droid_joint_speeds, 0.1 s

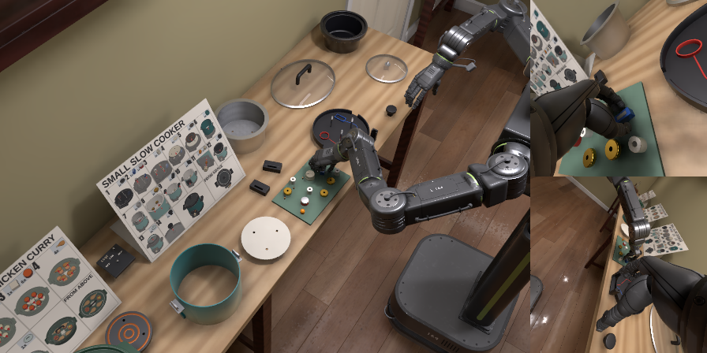R joints 90 52 -78 132 91 -63 11, 383 -61 202, 0 0 -100, 34 94 0, 81, tips 13 -10 103, 18 89 104, 3 90 105, -11 90 102, -24 88 86. L joints 75 51 -92 104 40 -71 83, 567 231 26, 0 -1 -100, -95 -31 0, 28, tips 13 -19 104, 20 -59 106, 5 -60 105, -8 -34 55, -18 -33 50. Torso joints 733. Base. Camera 127 1222 1399, 34 -50 -80, -83 -56 0

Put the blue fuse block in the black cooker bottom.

[0.00, 0.00, 0.00, 0.00, 0.00, 0.00, 0.00, 0.00, 0.000, 0.000, 0.000, 0.000, 0.000, 0.000, 0.000, 0.000, 0.000, 0.000, 0.000, 0.000, 0.000, 0.000, 0.000, 0.00, 0.00, 0.00, 0.00, 0.00, 0.00, 0.00, 0.67, 0.000, -0.014, 0.000, 0.000, 0.020, 0.000, 0.000, 0.015, 0.000, 0.000, 0.000, 0.000, 0.000, 0.000, 0.000, 0.000, 0.000, 0.000, 0.00]
